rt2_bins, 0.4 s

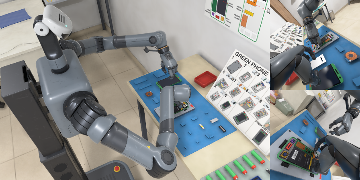R 545 -40 32, 24 0 -97, 16 99 4, 13, tips 17 25 108, 26 66 110, 6 44 66, -13 41 59. L 583 125 86, 0 0 -100, -11 99 0, 22, tips 17 -19 108, 26 -73 110, 6 -44 75, -13 -40 67. Base. Camera 71 -788 981, 23 69 -69, 91 -41 -11

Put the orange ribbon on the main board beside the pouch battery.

0 128 129 127 129 129 130 255 128 128 128 128 128 128 128 128 128 128 128 128 128 128 128 128 128 128 195 128 128 128 128 128 128 128 128 128 128 128 128 128 128 128
